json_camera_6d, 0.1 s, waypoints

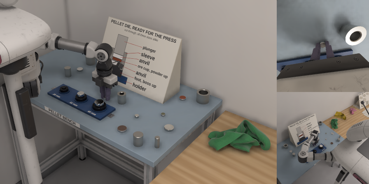R -148 21 1787, -1 84 55, 79 34 -51, 18. Base. Camera 992, 0 -84 -54
{"arm": {"position": [-0.148, 0.021, 1.787], "rotation": [0.615, -0.425, 0.664, 0.788, 0.342, -0.512], "gripper": 0.018}, "base": [0.000, 0.000, 0.000]}

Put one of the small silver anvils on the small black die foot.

{"arm": {"position": [-0.149, 0.012, 1.781], "rotation": [0.616, -0.429, 0.660, 0.787, 0.344, -0.511], "gripper": 0.010}, "base": [0.000, 0.000, 0.000]}
